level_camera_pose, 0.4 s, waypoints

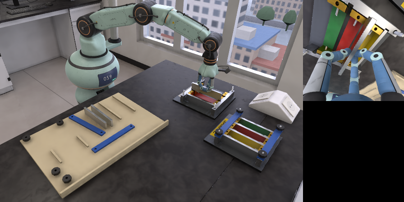R 278 641 1009, 2 100 3, -66 3 -75, 4, tips 0 -15 146, 7 5 143, -3 5 145. Base. Camera 733, 0 58 82, 100 0 0
R570660502502600503434503425004t500500500i500500500m500500500 B500500500

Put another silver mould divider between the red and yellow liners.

R570660501503600503432504426014t500522487i479487483m523483479
